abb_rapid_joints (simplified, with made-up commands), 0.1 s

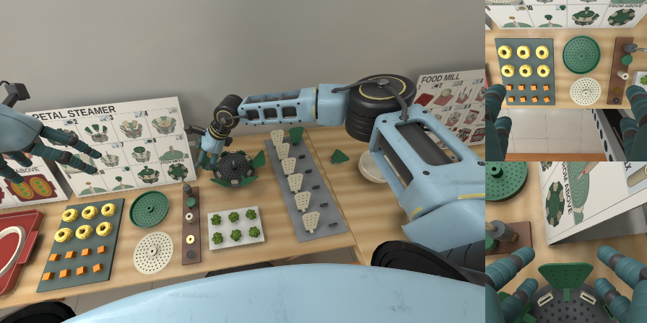R joints 85 16 -107 80 -80 45 -115, 497 68 108, 5 46 -89, 99 -10 0, 59, tips 18 -38 131, 19 38 131, -19 38 131, -19 -38 131. L joints 102 82 -82 124 -77 106 -46, 368 323 321, 0 0 -100, 0 -100 0, 112, tips 19 66 131, 19 -66 131, -19 -66 131, -19 66 131. Torso joints 770. Base. Head -9 57. Camera 123 -8 636, 53 -8 -84, -15 -99 0
T_ROB_R: MoveAbsJ [85.0,15.7,-107.3,80.4,-80.3,44.9,-114.6], v10, fine, tool0;
T_ROB_R: g_MoveTo 59.4;
T_ROB_R: Set_thumb [18.4,-37.8,131.1];
T_ROB_R: Set_index [18.6,37.8,131.3];
T_ROB_R: Set_middle [-18.6,37.6,131.1];
T_ROB_R: Set_ring [-18.6,-38.1,131.4];
T_ROB_L: MoveAbsJ [101.7,81.6,-81.6,123.6,-77.2,105.6,-46.2], v10, fine, tool0;
T_ROB_L: g_MoveTo 111.7;
T_ROB_L: Set_thumb [18.6,66.1,131.0];
T_ROB_L: Set_index [18.6,-66.1,131.0];
T_ROB_L: Set_middle [-18.6,-66.1,131.0];
T_ROB_L: Set_ring [-18.6,66.2,131.0];
Set_torso [769.5];
Set_base [0.0,0.0,0.0];
Set_head [-8.7,57.2];

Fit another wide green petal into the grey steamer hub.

T_ROB_R: MoveAbsJ [90.1,22.9,-109.7,89.9,-85.2,43.1,-100.2], v400, fine, tool0;
T_ROB_R: g_MoveTo 59.8;
T_ROB_R: Set_thumb [18.5,-37.7,131.0];
T_ROB_R: Set_index [18.6,38.5,131.3];
T_ROB_R: Set_middle [-18.6,37.7,131.1];
T_ROB_R: Set_ring [-18.6,-38.4,131.4];
T_ROB_L: MoveAbsJ [101.7,81.5,-81.6,123.6,-77.2,105.6,-46.1], v10, fine, tool0;
Set_base [-0.1,0.2,0.0];
Set_head [-8.6,57.2];
